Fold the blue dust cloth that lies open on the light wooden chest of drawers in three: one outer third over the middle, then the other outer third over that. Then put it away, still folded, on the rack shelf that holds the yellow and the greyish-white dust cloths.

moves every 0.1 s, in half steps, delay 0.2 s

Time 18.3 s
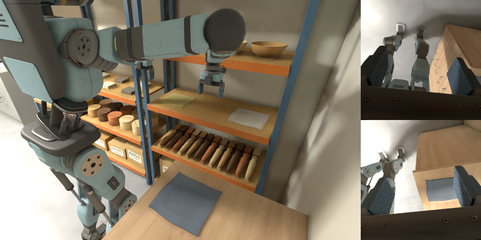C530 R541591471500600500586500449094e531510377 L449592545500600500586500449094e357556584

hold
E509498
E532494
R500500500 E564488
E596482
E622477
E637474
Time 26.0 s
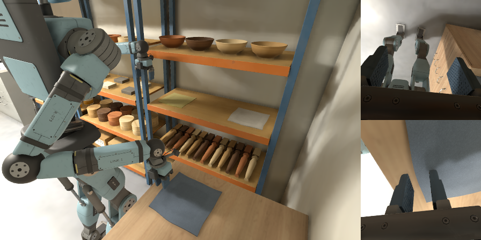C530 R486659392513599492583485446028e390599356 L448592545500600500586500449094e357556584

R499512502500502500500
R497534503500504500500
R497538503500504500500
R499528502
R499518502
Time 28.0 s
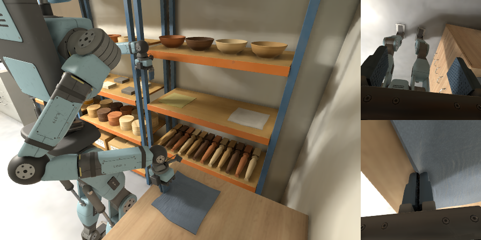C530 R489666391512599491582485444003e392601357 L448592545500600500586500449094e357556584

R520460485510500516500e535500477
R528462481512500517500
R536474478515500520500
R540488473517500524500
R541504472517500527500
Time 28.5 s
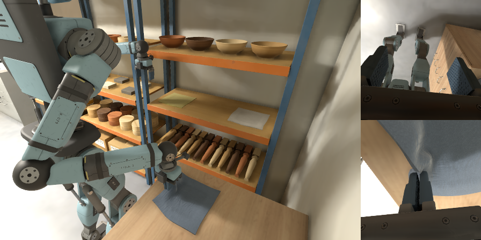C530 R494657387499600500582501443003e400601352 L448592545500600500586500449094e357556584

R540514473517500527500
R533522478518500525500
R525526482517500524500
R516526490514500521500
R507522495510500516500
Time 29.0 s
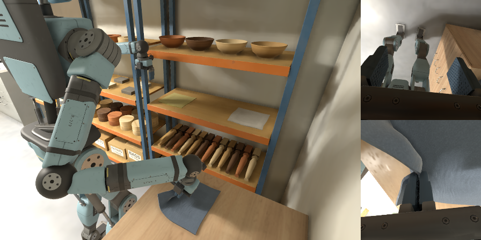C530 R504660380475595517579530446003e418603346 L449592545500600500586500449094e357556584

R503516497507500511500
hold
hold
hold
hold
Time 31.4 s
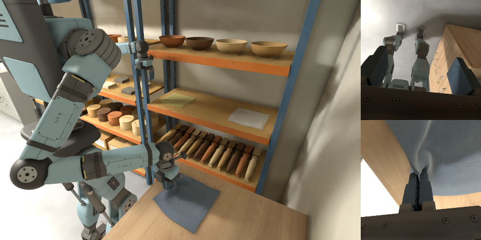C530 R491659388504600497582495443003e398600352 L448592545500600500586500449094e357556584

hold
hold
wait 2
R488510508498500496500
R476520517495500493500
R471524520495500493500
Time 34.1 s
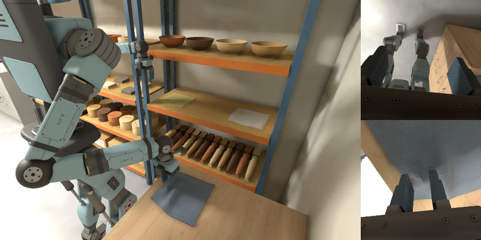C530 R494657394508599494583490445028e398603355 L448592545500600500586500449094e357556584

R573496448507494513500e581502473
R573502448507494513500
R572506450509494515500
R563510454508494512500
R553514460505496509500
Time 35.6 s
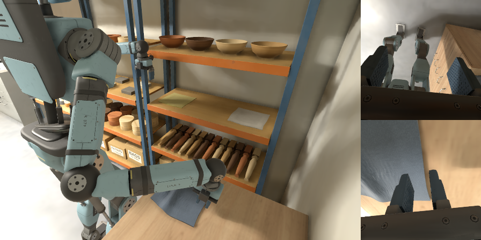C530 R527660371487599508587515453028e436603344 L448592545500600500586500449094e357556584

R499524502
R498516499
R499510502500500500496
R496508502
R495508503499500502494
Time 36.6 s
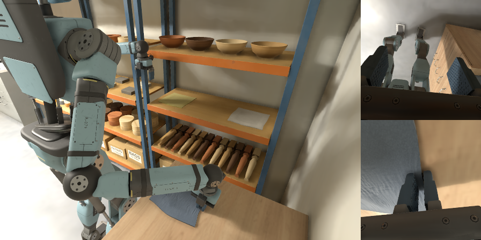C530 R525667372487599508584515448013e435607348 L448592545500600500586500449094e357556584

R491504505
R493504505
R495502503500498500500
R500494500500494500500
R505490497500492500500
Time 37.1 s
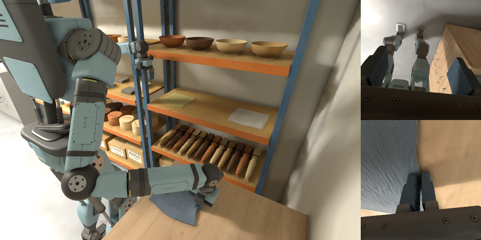C530 R524667373487599508584516448008e433607348 L448592545500600500586500449094e357556584

R519490487
R532492480
R534496481
R530498486
R518500491
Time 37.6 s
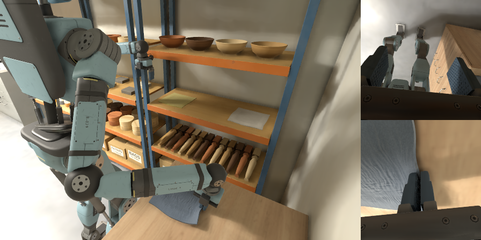C530 R528665370486599508586516451005e437605346 L448592545500600500586500449094e357556584

R505500497
hold
hold
hold
hold
R491488505497496497500
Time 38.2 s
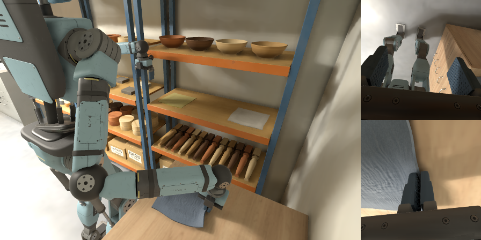C530 R532664369487599508586516451005e441605346 L448592545500600500586500449094e357556584

R480476509495494493500
R473472511494494488500
R471472513494494485500
R470476514493494484500
R466484516491496482500
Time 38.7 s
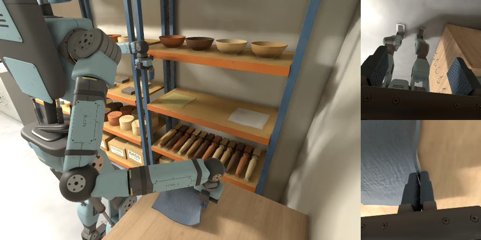C530 R527659371493600504589508454004e435603344 L448592545500600500586500449094e357556584

R459490518489498478500
R456498519487500474500e425502516
R457508522486500473500e423506525
R461516520486500473500
R467524515487500474500
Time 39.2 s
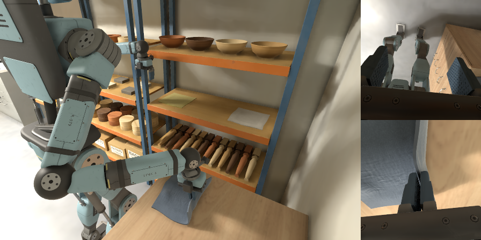C530 R517657376514599493589485457004e418602345 L448592545500600500586500449094e357556584

R474528513489500476500
R485526509491500480500
R495520503493500484500
R499512502496500489500
hold
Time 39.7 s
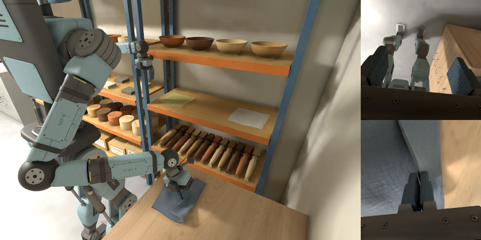C530 R510663379535592483583461460004e401603353 L448592545500600500586500449094e357556584

hold
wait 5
R501500498500500500518
hold
hold
hold
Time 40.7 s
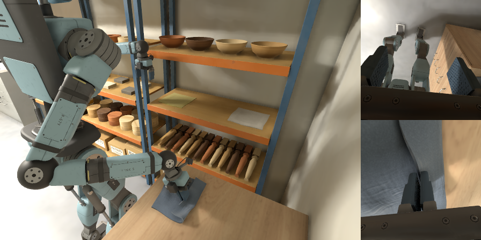C530 R510664379538591482581457460013e399604355 L448592545500600500586500449094e357556584

R492488501500500503500
R477464500499500507500
R454450496499500514503
R425456494500500523500
R405470493500502528500e454456486
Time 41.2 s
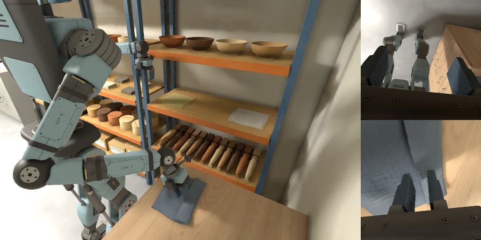C530 R506658379535592481583461461025e398602353 L449592545500600500586500449094e357556584

R403486493500502528500e451458494
R414502495501502524503e457466499
R433514494500502518500e466476504
R454518496500502513500
R480510499
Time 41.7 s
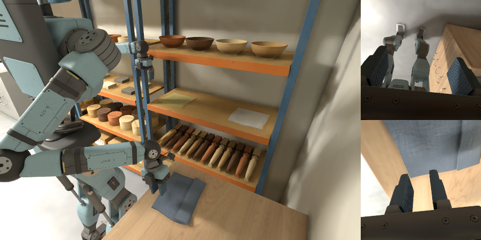C530 R482654377512597481589481459029e386590350 L448592545500600500586500449094e357556584

R496504499
hold
R500500500
R507504513503498500500
R520512542511496496500
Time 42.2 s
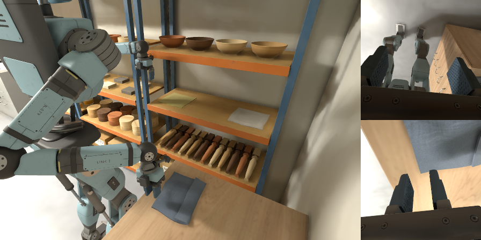C530 R478656377508598481590484459029e383589351 L449592545500600500586500449094e357556584

R532516562516494493500
R534516563516494493500
R525522549512494494500
R512536523
R503540505
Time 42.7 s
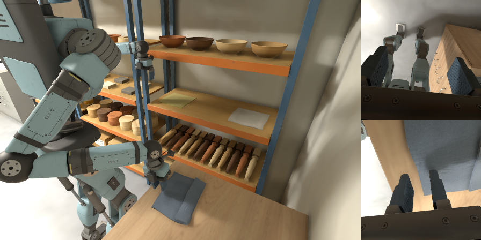C530 R485659389514599492591485461029e388595353 L449592545500600500586500449094e357556584

R500532500e497510513
R500520500
R500512500
R500508500500500500495
R503510500
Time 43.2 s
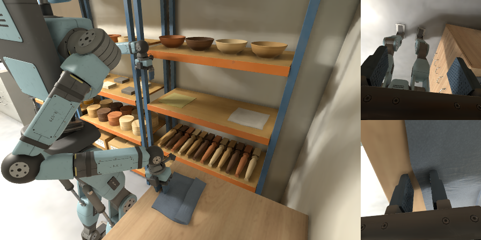C530 R486667391514599494591484462028e389599356 L448592545500600500586500449094e357556584

R505510497500500500490
R509508495
R511506496498500499491
R512506494498500499491
R509504495500500500494
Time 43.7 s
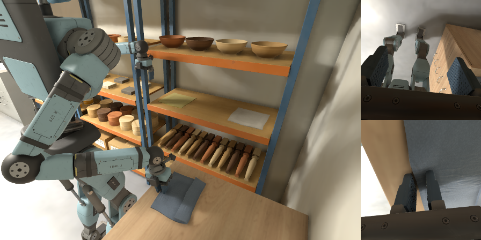C530 R486667391514599494591485462012e390599355 L448592545500600500586500449094e357556584

R509504495500500500494
R508504496500500500495
R507504495
R505500494500504500500
R505490494500510503500
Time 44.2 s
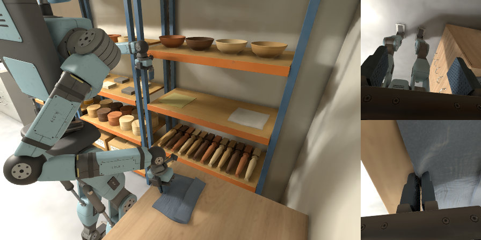C530 R488667390515599494591484462007e392599355 L448592545500600500586500449094e357556584

R507478495502510507500
R511464493504504511500
R522452489507502513500
R535442482509500520500
R547444477511500524490e576504467
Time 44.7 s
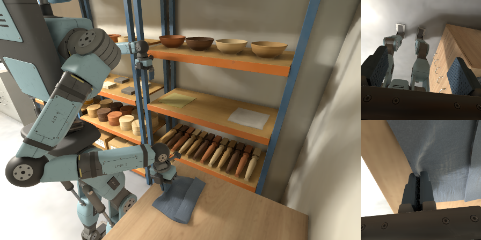C530 R490660389509600496590490457004e394599353 L448592545500600500586500449094e357556584

R555462473513500526500e585510474
R558484473513500529500e590512478
R560500471513500529500
R555514473513500529500
R550524476513500526500
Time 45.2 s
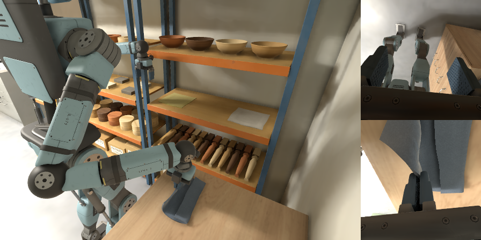C530 R504650382485599507589517457003e415601345 L448592545500600500586500449094e357556584

R542528480511500522500
R530528486507500516500e557490487
R519520492506500512500e545480480
R509508495e522488489
R501502498e504498498
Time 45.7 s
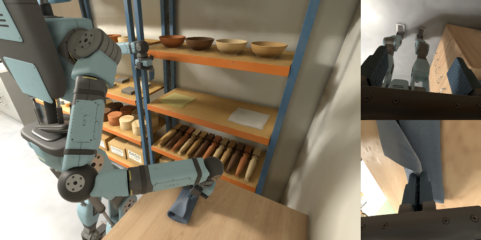C530 R516657376464592517583539460003e435602343 L449592545500600500586500449094e357556584

hold
hold
hold
R500500500500500500519
hold
hold
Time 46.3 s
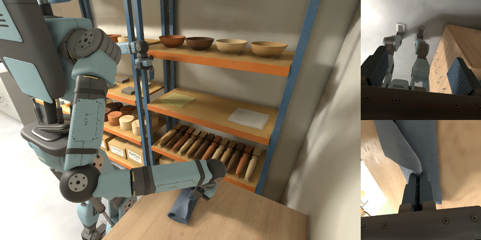C530 R517657376464591518582540460003e438600341 L449592545500600500586500449094e357556584

hold
hold
hold
hold
hold
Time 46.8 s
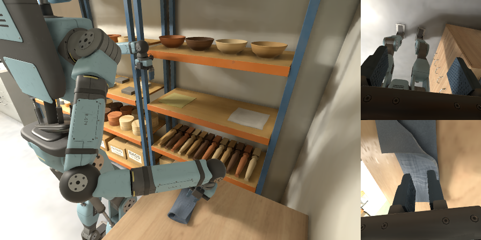C530 R516657376464592517582540460022e438600341 L449592545500600500586500449094e357556584

R497492500498500499507
R487468500495500491500
R476454498492500481513
R466464498487500474500
R461484497486500470511
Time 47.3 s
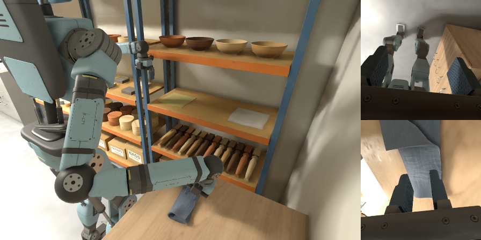C530 R515653376468594515584535459039e436599340 L449592545500600500586500449094e357556584

R461500497486500470500
R466510498489500473507
R470522499490500477500
R476526498493500484500
R487516500496500492500
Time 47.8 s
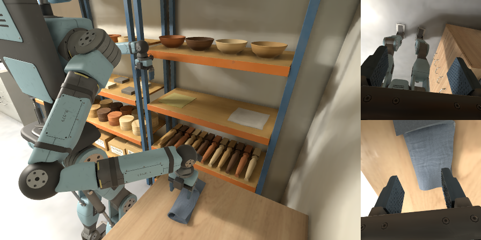C530 R505651375495600503590506457060e416594339 L449592545500600500586500449094e357556584

hold
R500502500
hold
R500500503498498499503
R504500508497490495500
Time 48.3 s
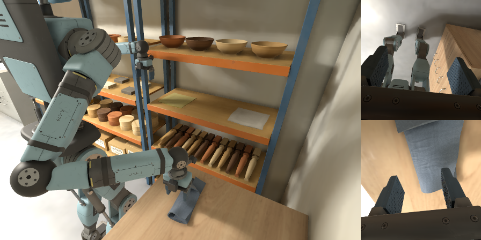C530 R502654375500600500590500457060e409594341 L449592545500600500586500449094e357556584

R507502513495482491505
R510502519494476485500
R512502523495472483504
R512502523495472483500e495502503
R511502524495472483503e486512514
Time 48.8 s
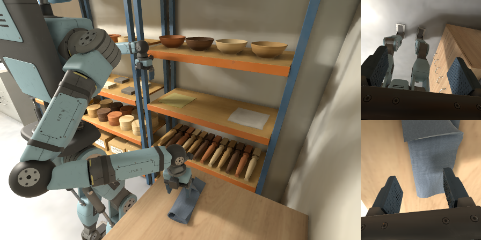C530 R504654379509600497595490471069e409593340 L449592545500600500586500449094e357556584

R511502524498472483500e487506510
R511502524500472482503
R512502523500474482500
R512502523501474483503
R511500524501472483500
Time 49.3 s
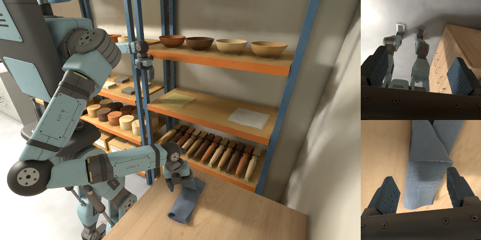C530 R507655386527596499596473498075e407593341 L449592545500600500586500449094e357556584

R511500524501474483500
R510502523504476485500
R509504518503482490500
R511514512502490494500
R515520510500498497503
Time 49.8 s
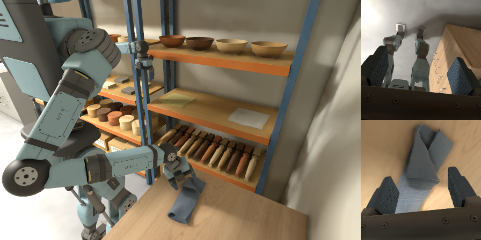C530 R510655392540591509589459520078e408591339 L448592545500600500586500449094e357556584

R519514508
R522502510500500500500
R521494509
R519488508
R522482510e522510502
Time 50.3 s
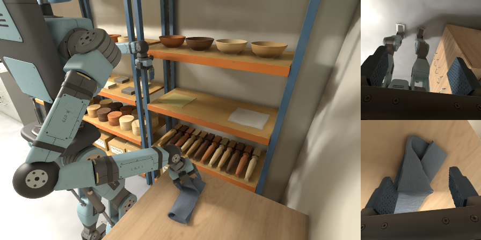C530 R515658395541591510588458522081e412593339 L449592545500600500586500449094e357556584

R528482513e527514504
R534484515e536514503
R540486517e545516505
R548490521e552520509
R549488522e552518509
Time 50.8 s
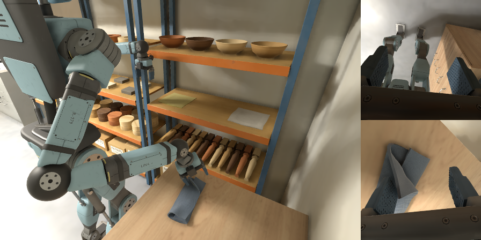C530 R523654398541591510588458522081e420596340 L448592545500600500586500449094e357556584

R540478517
R527474511
R512482507
R502494501
hold
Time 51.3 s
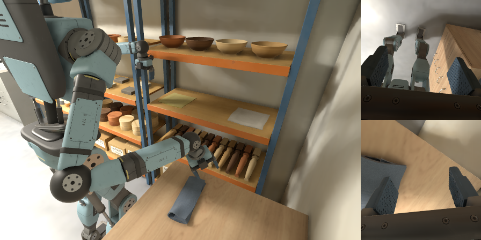C530 R534649403541591510588458522081e432600341 L449592545500600500586500449094e357556584

hold
R493504487497510510494
R486506470496522520488
R482506465497526523500
R481506464498526524495
